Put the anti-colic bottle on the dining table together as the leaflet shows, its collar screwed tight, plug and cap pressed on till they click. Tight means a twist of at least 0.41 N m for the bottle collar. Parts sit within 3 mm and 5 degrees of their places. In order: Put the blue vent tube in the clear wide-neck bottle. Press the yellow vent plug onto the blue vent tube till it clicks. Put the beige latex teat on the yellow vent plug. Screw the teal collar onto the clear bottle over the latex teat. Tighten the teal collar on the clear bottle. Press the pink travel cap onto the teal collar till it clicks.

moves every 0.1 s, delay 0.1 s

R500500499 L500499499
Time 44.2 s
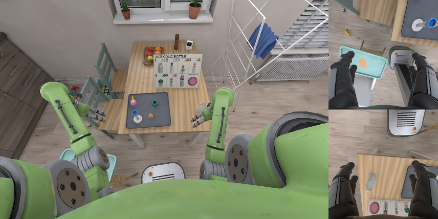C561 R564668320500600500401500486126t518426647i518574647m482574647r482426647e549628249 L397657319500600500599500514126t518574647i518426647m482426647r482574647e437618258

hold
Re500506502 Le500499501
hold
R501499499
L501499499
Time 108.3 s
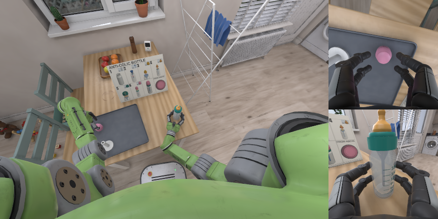C561 R526699350530506595595500470048t519468646i518532646m482532646r482468646e545638254 L381695327500600500450500587056t519536646i518464647m482464646r482536647e428629266

L501499500
L502499500
L502499500
hold
hold
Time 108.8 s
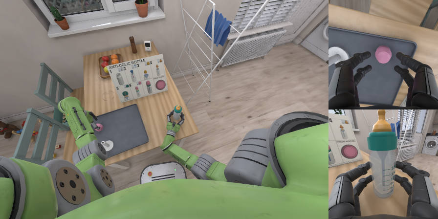C561 R526699350530506595595500470048t519468646i518532646m482532646r482468646e545638254 L381695328500600500450500587056t519536646i518464647m482464646r482536647e428629266

L501501499
L500508499
L500517500
L500523500
L501524500t500498500i500503500m500503500r500497500
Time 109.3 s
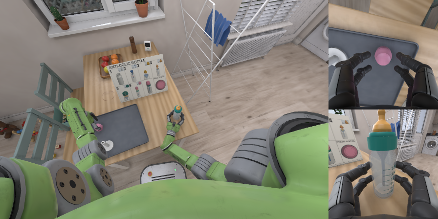C561 R526699350530506595595500470048t519468646i518532646m482532646r482468646e545638254 L381700328500600499450501587056t519536646i518464647m482464646r482536647e428630267

L501520499t500495500i500505500m500505500r500495500
L501514499r500495500
L501507498t500495500i500505500m500505500r500495500
Lt500495500i500505500m500505500r500494500
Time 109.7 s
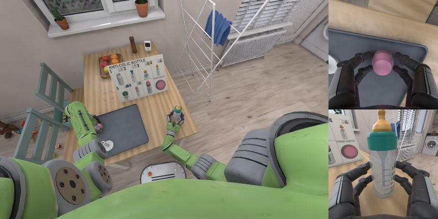C561 R526699350530506595595500470048t519468646i518532646m482532646r482468646e545638254 L381708327500600499450501587048t519532646i518468647m482468647r482532647e427631268

Li500505500m500505500r500494500
Lt500495500i500505500m500505500r500494500
Lt500496500i500505500m500505500r500494500
Lt500496500i500501500m500501500r500499499
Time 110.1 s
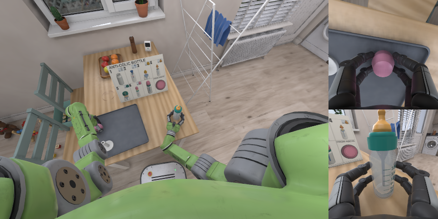C561 R526699350530506595595500470048t519468646i518532646m482532646r482468646e545638254 L381708327500600500450500587038t519526646i518473647m482473647r482526647e428631267

Lt500499500i500502500m500502500r500497499
Lt500488496i500520494m500520494r500480493
L501498500t500478491i500534485m500534485r500465485
L501489500t500477491i500534485m500534485
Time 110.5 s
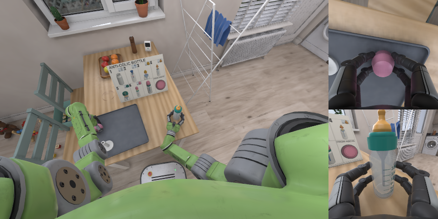C561 R526699350530506595595500470048t519468646i518532646m482532646r482468646e545638254 L381708328500600500450500587032t519524646i518476646m482475646r482524646e428631267

L501478500i500532486m500532486r500466485
L504465499m500531487
L509456500t499476490i500535483m500535484r500463482
L519453502t499473488i500539480m500539481r500459479
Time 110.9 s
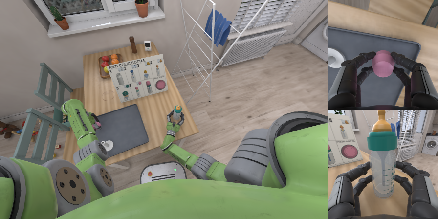C561 R526699350530506595595500470048t519468646i518532646m482532646r482468646e545638254 L383695328500600500450500587031t519523646i518476646m482476646r482524646e430630266

L530457504t499470486i500543477m500542477r500456475
L541467506
L549477507i500543476
L553485508t499471486
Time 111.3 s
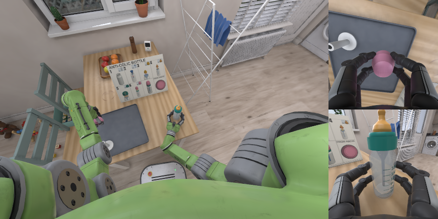C561 R526699350530506595595500470048t519468646i518532646m482532646r482468646e545638254 L398681330499600500450499587030t520522646i518476646m482476646r482523646e436628263

L554489508
L556491508
L556492508
L555492508
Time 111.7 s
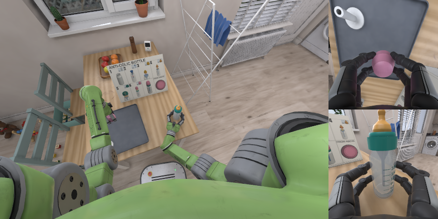C561 R526699350530506595595500470048t519468646i518532646m482532646r482468646e545638254 L421677334499600500450500587030t520522645i518476646m482476646r482523646e444626261

L555491508
L555491508
L555491508
Ri501455480m501455480r501545478 L555491508
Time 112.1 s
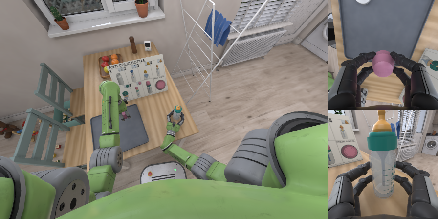C561 R526699350530506595595500470048t519468646i518532646m482532646r482468646e545638254 L443673338499600500450500587030t520522645i518476646m482476646r482523646e449624262

Ri501455480m501455480r501545478 L555491508
Ri501455480m501455480r501545478 L554491508
Ri501455480m501455480r501545478 L554491508t498474488i501540479m501539480r501459478
Ri501455480m501455480r501545478 L554491508t498473487i501541478m501541479r501458477
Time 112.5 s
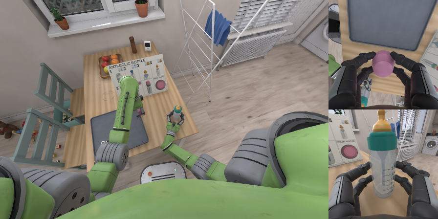C561 R526699350530506595595500470048t519468646i518532646m482532646r482468646e545638254 L466670341499600500450500587030t520522645i518476646m482476646r482523646e456620266

Ri501455480m501455480r501545478 L554490508t498471486i501543476m501542477r501456475e518493515
Ri501455480m501455480r501545478 L553490507i501543476m501542477r501456475e520493516
Ri501455480m501455480r501545478 L554490507i501543476m501542477r501456475
Ri501455481m501455480r501545479 L554491508
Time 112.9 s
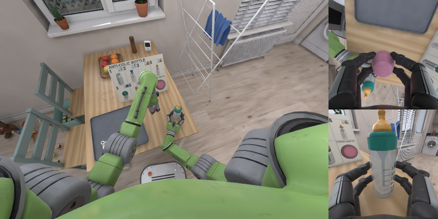C561 R526699350530506595595500470048t519468646i518532646m482532646r482468646e545638254 L489666345499600499450500587030t519522645i518476646m482476646r482523646e464616273

Ri501455481m501455480r501545479 L554491508i501543476m501542477r501457476
Ri501455480m501455480r501545478 L554490508501500499500
Ri501455480m501455480r501545478 L553490507
Ri501455480m501455480r501545478 L551491507
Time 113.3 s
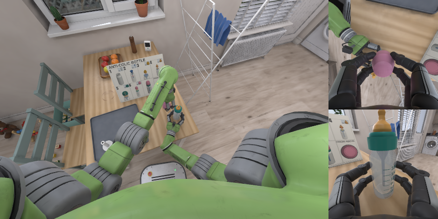C561 R526699350530506595595500470048t519468646i518532646m482532646r482468646e545638254 L512662348499600500450500587030t519522645i518476646m482476646r482523646e476609281

Ri501455480m501455480r501545478 L545493507
Ri501455480m501455480r501545478 L533499505
Ri501455480m501455480r501545478 L518506502
Ri501455480m501455480r501545478 L506506500i501543476m501542477r501457476
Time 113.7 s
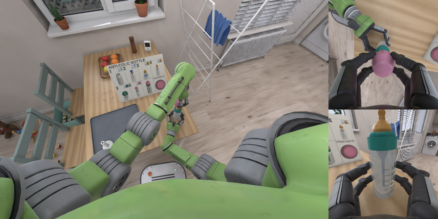C561 R525699349530506595595500470048t519468646i518532646m482532646r482468646e544638254 L526662350499600499450500587030t519522645i518476646m482476646r482523646e484604286

Ri501455480m501455480r501545478 L500502499t498474488i501540479m501539480r501460479
Ri501455481m501455480r501545479 Lt498480492i502532486m502531487r502468486
Ri501455481m501455480r501545479 Li502531486m502531487r502468486
Ri501455481m501455480r501545479 Li502532486m502531487r502468486
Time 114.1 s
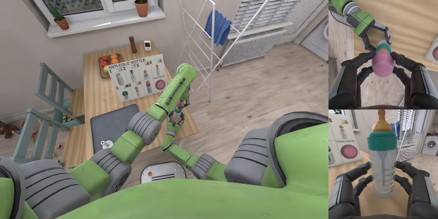C561 R526699350530506595595500470048t519468646i518532646m482532646r482468646e545638254 L527663351500600500450500587030t519523646i518476646m482476646r482523646e484605286

Ri501455480m501455480r501545478 Li502532486m502531487r502468486
Ri501455480m501455480r501545478 Li502532486m502531487r502468486
Ri501455481m501455480r501545479 L498499499i502532486m502531487r502468486
Ri501455481m501455480r501545479 Li502532486m502531487r502468486
Ri501455481m501455480r501545479 Li502532486m502531487r502468486
Ri501455480m501455480r501545478 Li502532486m502531487r502468486
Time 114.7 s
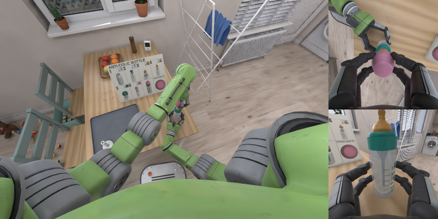C561 R526699350530506595595500470048t519468646i518532646m482532646r482468646e545638254 L526663351500600500450500587030t519523646i518476646m482476646r482523646e484605286

Ri501455480m501455480r501545478 Li502532486m502531487r502468486
Ri501455481m501455480r501545479 L499504499i502532486m502531487r502468486
Ri501455481m501455480r501545479 L498511498i502532486m502531487r502468486
Ri501455481m501455480r501545479 L498517498i502532486m502531487r502468486
Ri501455480m501455480r501545478 L498520498i502532486m502531487r502468486
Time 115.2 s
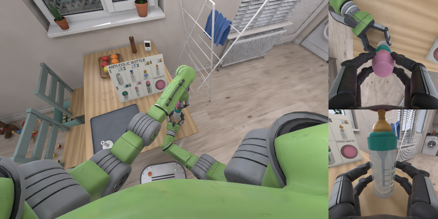C561 R526699350530506595595500470048t519468646i518532646m482532646r482468646e545638254 L526667350500600500450500587030t519523646i518476646m482476646r482523646e484607286

Ri501455480m501455480r501545478 L499518499i502532486m502531487r502468486
Ri501455481m501455480r501545479 L499514499i502532486m502531487r502468486
Ri501455481m501455480r501545479 L499510499i502532486m502531487r502468486
Ri501455481m501455480r501545479 L500509499i502532486m502531487r502468486
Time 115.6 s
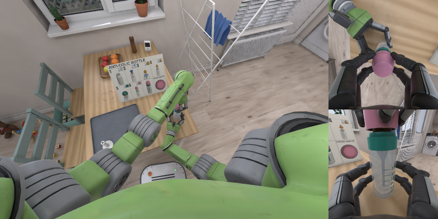C561 R526699349530506595595500470048t519468646i518532646m482532646r482468646e545638254 L526674350500600500450500587030t519523646i518476646m482476646r482523646e483609286

Ri501455480m501455480r501545478 L500510499i502532486m502531487r502468486
Ri501455480m501455480r501545478 L499510499i502532486m502531487r502468486
Ri501454480m501455480r501545479 L498511498t499477490i502536483m502535484r502464483
Ri501455480m501455480r501545479 Lt499474488i502540480m502539480r502460479
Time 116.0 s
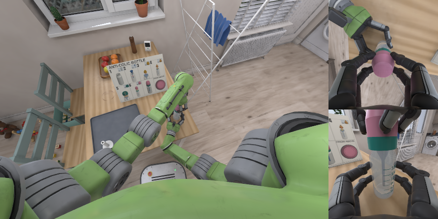C561 R526699350530506595595500470048t519468646i518532646m482532646r482468646e545638255 L526676351500600501450500587030t519522645i518476646m482476646r482523646e484610287

Ri502455480m501455480r501545479 L499506498t499471486i500543477m500543477r500456475
Ri502455481m502455480r501545479 L499500498
Ri502455481m502455480r501545479 L499497499
Ri502454480m502455480r501545479 L499497499
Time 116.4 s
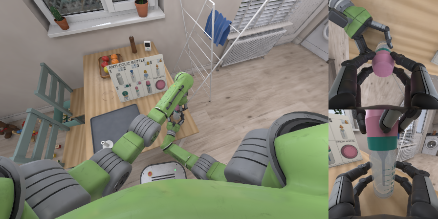C561 R525699350530506595595500470048t519468646i518532646m482532646r482468646e545638254 L526675351500600500450500587030t520522645i518476646m482476646r482523646e484609286

Ri502454480m502455480r502545479
Ri502455480m502455480r502545479
Ri502455481m502455480r502545479
Ri502455481m502455480r502545479 Lt499485494i500524491m500524491r500476491
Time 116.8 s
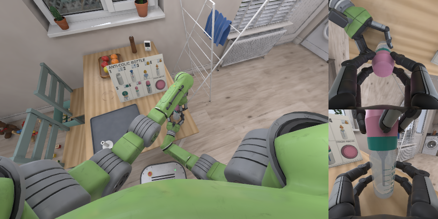C561 R526698350530506595595500470048t519468646i518532646m482532646r482468646e545638254 L526675350500600500450500587030t520522645i518476646m482476646r482523646e484610286

Ri502455480m502455480r502545479 L499499499t500501500i500501500m500501500r500499500
Rt500517495i501475493m501475493r501525492 Li500499500m500499500r500501500
Rt500501500i500499500m500499500r500501500 L499499499t500501500i500499500m500499500r500501500
Rt500499500i500501500m500501500r500499500 Lt500501500i500499500m500499500r500501500
Rt500499500i500501500m500501500r500499500 Lt500502500i500498500m500498500r500502500
Rt500499500i500501500m500501500r500499500 L499495499t499505500i500495500m500495500r500506500
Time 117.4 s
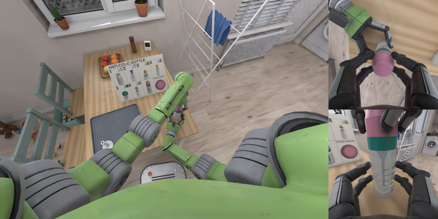C561 R526699349530506595595500470052t519466646i518534646m482534646r482466646e545638254 L526675350500600500450500587036t520525646i518473646m482473646r482526647e483610286

Rt500498500i500502500m500502500r500498500 L499487499t499513501i500488500m500488500r500513500
R498499495t500491500i500509500m500509500r500491500 L500476499t499517501i500484500m500483500r500517500
R495499487t500485500i500514500m500514500r500485500 L500466498t499513501i500488500m500488500r500512500
R493498478t500484500i500516500m500516500r500483500 L499460498
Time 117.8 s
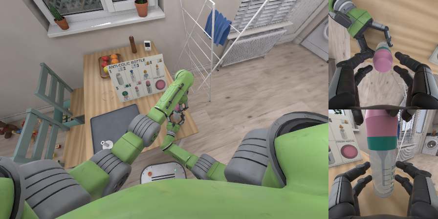C561 R525699348530506595595500470063t519460646i518539646m482539646r482461646e545638253 L526668350500600500450500587063t519540647i518461647m482460646r482540647e483606285

R492496474r500489500 L499460498
R491494470i500506500 L499465499
R489491467 L500474499
R490490469 L499484499
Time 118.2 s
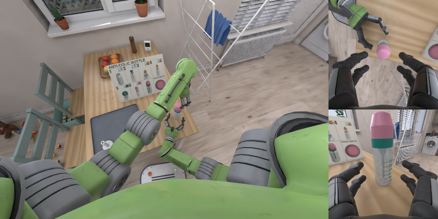C561 R522697337530506595595500470089t519447646i518552646m482552646r482448646e550637250 L526653350500600501450500587070t518543647i518457646m482457646r482543647e484600286

R492490476 L499493499
R494493484
R497496492
hold
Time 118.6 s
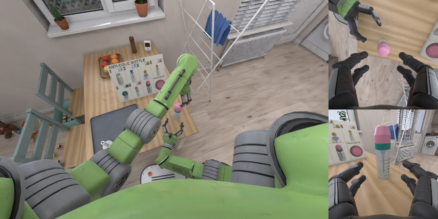C561 R519694328529506595596500470089t519447646i518552646m482552646r482448646e552637249 L526650350500600500450500587070t518543647i518457646m482457646r482543647e484599286

hold
hold
hold
hold
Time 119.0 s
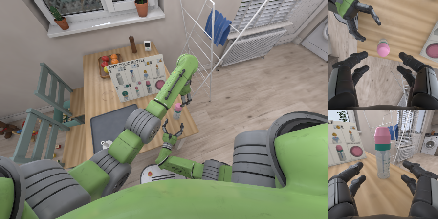C561 R519694328530506595595500470089t519447646i518552646m482552646r482448646e552637249 L526650350500600500450500587070t518543647i518457646m482457646r482543647e484599286

hold
hold
hold
hold
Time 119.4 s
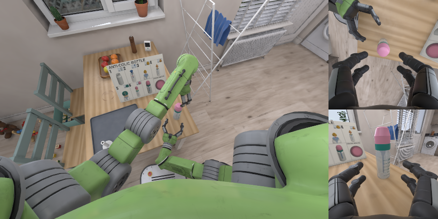C561 R519694328530506595595500470089t519447646i518552646m482552646r482448646e552637249 L526650350500600500450500587070t518543647i518457646m482457646r482543647e484599286

done
